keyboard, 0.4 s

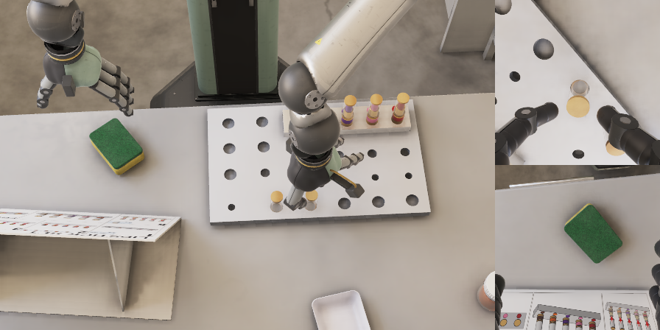R -303 1179 739, 0 100 0, 100 0 3, 126, tips 0 -75 145, 23 74 147, 0 74 147, -23 74 147. L 89 1278 608, 4 100 4, -68 5 -73, 33, tips 0 27 145, 23 -102 130, 0 -25 147, -23 -103 129. Base. Camera 2255, -2 89 46, 100 2 0

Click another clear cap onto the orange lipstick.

L> d1 f19 w1 x10 thumb 0 -4 0 middle 0 5 0
